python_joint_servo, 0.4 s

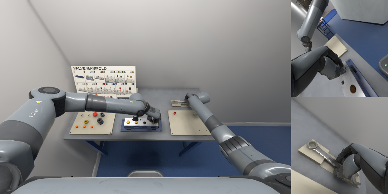R joints 23 28 -23 59 25 -38 18, 648 -350 16, -1 0 -100, 100 -4 -1, 26, tips 17 26 124, 25 68 125, 6 68 124, -13 40 67. L joints 63 37 -94 99 81 -29 -25, 446 -54 88, 1 0 -100, 8 100 0, 3, tips 18 -37 123, 24 -55 124, 6 -57 123, -14 -42 57. Torso joints 867. Base. Head 0 52. Camera 124 0 752, 62 0 -78, 0 -100 0
right.servo_j([0.395, 0.490, -0.402, 1.028, 0.437, -0.667, 0.314])
right.gripper.move(0.026)
right.move_thumb(0.017, 0.026, 0.124)
right.move_index(0.025, 0.068, 0.125)
right.move_middle(0.006, 0.068, 0.124)
right.move_ring(-0.013, 0.040, 0.067)
left.servo_j([1.100, 0.654, -1.636, 1.729, 1.422, -0.512, -0.443])
left.gripper.move(0.003)
left.move_thumb(0.018, -0.037, 0.123)
left.move_index(0.024, -0.055, 0.124)
left.move_middle(0.006, -0.057, 0.123)
left.move_ring(-0.014, -0.042, 0.057)
torso.move(0.867)
base.move(0.000, 0.000, 0.000)
head.move(0.000, 0.900)

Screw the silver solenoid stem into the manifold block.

right.servo_j([0.399, 0.489, -0.403, 1.020, 0.443, -0.663, 0.309])
right.move_thumb(0.017, 0.025, 0.124)
right.move_ring(-0.013, 0.040, 0.066)
left.servo_j([1.098, 0.445, -1.450, 1.382, 1.884, -1.038, -1.403])
left.gripper.move(0.000)
left.move_thumb(0.018, -0.047, 0.120)
left.move_index(0.024, -0.050, 0.122)
left.move_middle(0.006, -0.053, 0.122)
left.move_ring(-0.013, -0.042, 0.057)
head.move(0.002, 0.900)
